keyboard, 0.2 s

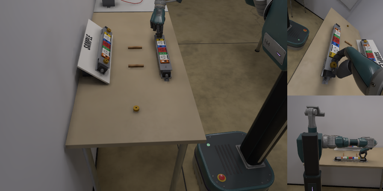R 105 689 1202, 0 100 0, -17 0 -99, 15, tips 10 32 123, 23 62 125, 8 62 125, -10 43 56, -22 41 51. Base. Camera 744, 1 70 71, 100 -2 0

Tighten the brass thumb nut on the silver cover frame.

> w1 e2 x15 thumb 1 0 0
